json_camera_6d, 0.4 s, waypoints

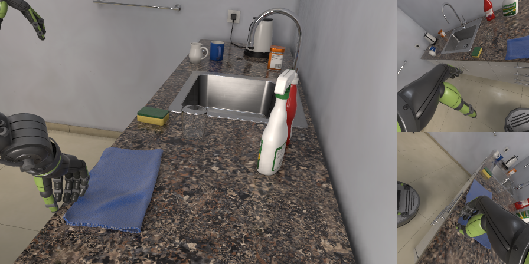R -282 139 690, -8 89 44, 5 -44 90, 16, tips 15 31 124, 21 63 126, 4 62 125, -13 63 122, -28 65 109. L -487 -258 933, -6 89 45, -81 21 -54, 96, tips 15 12 123, 21 -106 124, 4 -106 125, -13 -107 122, -28 -104 102. Camera 504, 6 -89 -45
{"right": {"position": [-0.282, 0.139, 0.690], "rotation": [-0.996, -0.089, 0.010, 0.049, -0.442, 0.896], "gripper": 0.016, "thumb": [0.015, 0.031, 0.124], "index": [0.021, 0.063, 0.126], "middle": [0.004, 0.062, 0.125], "ring": [-0.013, 0.063, 0.122], "little": [-0.028, 0.065, 0.109]}, "left": {"position": [-0.487, -0.258, 0.933], "rotation": [0.577, 0.400, -0.712, -0.814, 0.214, -0.539], "gripper": 0.096, "thumb": [0.015, 0.012, 0.123], "index": [0.021, -0.106, 0.124], "middle": [0.004, -0.106, 0.125], "ring": [-0.013, -0.107, 0.122], "little": [-0.028, -0.104, 0.102]}}

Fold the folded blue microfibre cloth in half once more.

{"right": {"position": [-0.274, 0.109, 0.701], "rotation": [-0.997, -0.082, 0.017, 0.051, -0.438, 0.897], "gripper": 0.042, "thumb": [0.015, 0.019, 0.124], "index": [0.021, 0.075, 0.126], "middle": [0.004, 0.075, 0.125], "ring": [-0.013, 0.074, 0.122], "little": [-0.028, 0.077, 0.109]}, "left": {"position": [-0.487, -0.258, 0.933], "rotation": [0.577, 0.399, -0.712, -0.814, 0.213, -0.540], "gripper": 0.096, "thumb": [0.015, 0.012, 0.123], "index": [0.021, -0.106, 0.124], "middle": [0.004, -0.106, 0.125], "ring": [-0.013, -0.107, 0.122], "little": [-0.028, -0.104, 0.102]}}
